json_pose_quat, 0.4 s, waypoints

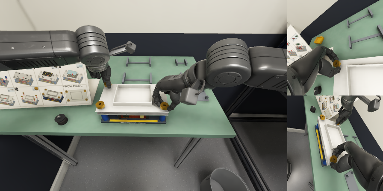R 441 -69 103, 0 -1 -100, 66 75 -1, 23, tips 14 29 124, 24 66 125, 6 67 125, -10 41 58, -22 41 53. L 558 157 104, 0 0 -100, -91 -42 0, 23, tips 16 -28 124, 23 -66 125, 6 -66 125, -10 -40 59, -21 -39 54. Base. Head 1 35. Camera 178 1 423, 69 1 -72, 1 -100 0
{"right": {"position": [0.441, -0.069, 0.103], "rotation": [0.000, -0.352, -0.936, 0.004], "gripper": 0.023, "thumb": [0.014, 0.029, 0.124], "index": [0.024, 0.066, 0.125], "middle": [0.006, 0.067, 0.125], "ring": [-0.010, 0.041, 0.058], "little": [-0.022, 0.041, 0.053]}, "left": {"position": [0.558, 0.157, 0.104], "rotation": [0.000, 0.843, -0.537, -0.002], "gripper": 0.023, "thumb": [0.016, -0.028, 0.124], "index": [0.023, -0.066, 0.125], "middle": [0.006, -0.066, 0.125], "ring": [-0.010, -0.040, 0.059], "little": [-0.021, -0.039, 0.054]}, "base": [0.000, 0.000, 0.000], "head": [0.013, 0.609]}

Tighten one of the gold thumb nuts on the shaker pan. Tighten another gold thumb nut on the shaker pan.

{"right": {"position": [0.441, -0.068, 0.103], "rotation": [0.000, -0.664, -0.748, 0.001], "gripper": 0.007, "thumb": [0.017, 0.039, 0.121], "index": [0.023, 0.061, 0.124], "middle": [0.006, 0.060, 0.123], "ring": [-0.011, 0.042, 0.057], "little": [-0.021, 0.041, 0.052]}, "left": {"position": [0.558, 0.158, 0.103], "rotation": [0.003, 0.594, -0.804, -0.001], "gripper": 0.008, "thumb": [0.014, -0.038, 0.122], "index": [0.023, -0.060, 0.124], "middle": [0.006, -0.061, 0.124], "ring": [-0.011, -0.042, 0.057], "little": [-0.021, -0.040, 0.052]}}
